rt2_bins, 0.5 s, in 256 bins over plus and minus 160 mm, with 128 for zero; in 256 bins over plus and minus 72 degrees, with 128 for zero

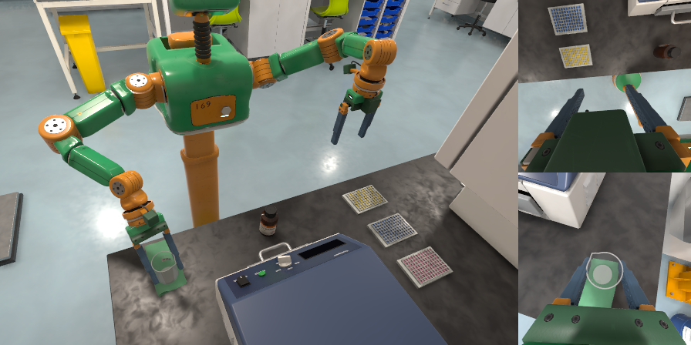R 468 -233 56, 61 15 -78, 23 -97 -1, 51. L 377 298 261, -1 0 -100, 0 -100 0, 80. Camera 846 -217 735, -63 34 -70, 41 91 7

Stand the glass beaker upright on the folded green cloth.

0 128 129 122 128 128 128 120 128 128 128 128 128 128 0
